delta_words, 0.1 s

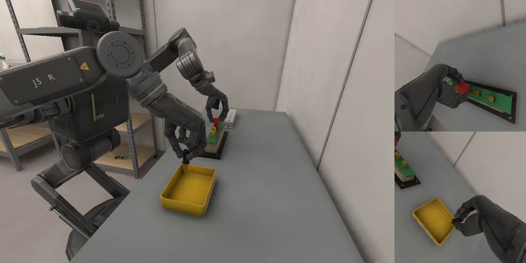R -26 208 357, -1 100 0, 100 1 7, 4, tips 14 36 124, 23 56 125, 6 55 125, -10 43 56, -22 42 51. L 75 240 677, -1 100 0, -88 -1 -47, 28, tips 15 -26 124, 24 -68 125, 6 -68 125, -10 -41 58, -22 -41 52. Base. Camera 351, 0 40 92, 100 0 0

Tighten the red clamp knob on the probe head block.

R right 0 close 4t499510497i500495498m500495498r500500500l501499501 L right 1 down 1 cw 29 close 15t503472490i497514496m500512495r500499498l500500499 B500500500
